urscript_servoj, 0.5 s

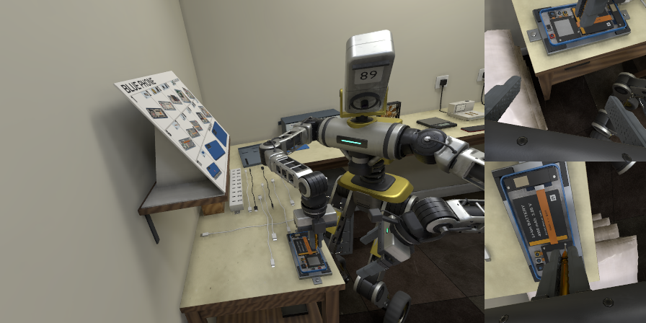R joints 90 -3 -88 69 -90 92 -163, 454 82 62, 0 0 -100, -82 58 0, 9. L joints 45 72 -43 120 97 -65 -27, 411 206 67, 24 -57 -79, -92 -39 0, 110. Torso joints 323. Base. Camera 899 425 612, -51 -75 -41, -77 62 -17
servoj([1.5781, -0.0580, -1.5312, 1.1966, -1.5787, 1.6107, -2.8410]) # right
rq_move(234) # right
servoj([0.7799, 1.2483, -0.7560, 2.0938, 1.6882, -1.1278, -0.4776]) # left
rq_move(0) # left
set_torso([0.323])
set_base([0.000, 0.000, 0.0000])

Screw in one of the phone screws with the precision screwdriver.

servoj([1.5758, -0.0569, -1.5326, 1.2028, -1.5803, 1.6085, -2.8358]) # right
rq_move(255) # right
set_base([0.000, 0.000, -0.0001])
